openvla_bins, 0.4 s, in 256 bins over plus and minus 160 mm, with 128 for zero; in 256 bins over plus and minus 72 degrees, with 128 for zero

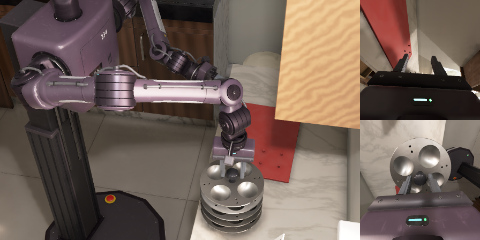R 148 148 1575, 4 72 69, -99 -6 12, 43. L 164 -88 1887, 82 52 -22, 18 -61 -77, 60. Base. Camera 1387, -4 -72 -69

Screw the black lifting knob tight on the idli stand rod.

128 129 129 124 68 70 99 128 128 128 128 128 128 140 128 128 128
